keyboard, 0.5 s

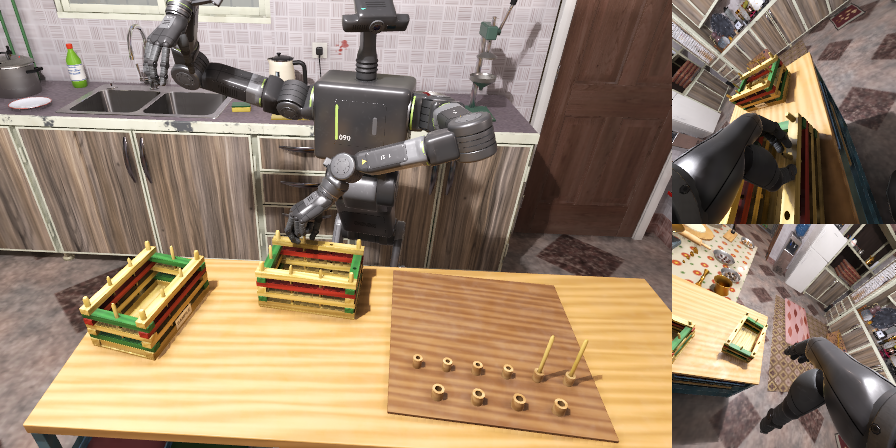R -397 304 1164, 0 100 0, -39 0 -92, 96, tips 15 -12 123, 21 106 124, 4 106 125, -13 107 122, -28 104 102. L -71 678 995, -2 100 -3, 96 3 29, 25, tips 15 -27 124, 24 -66 125, 6 -67 125, -10 -40 66, -22 -39 59. Base. Camera 806, 1 54 84, 100 -2 0

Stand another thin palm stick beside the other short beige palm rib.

L> d1 r44 w1
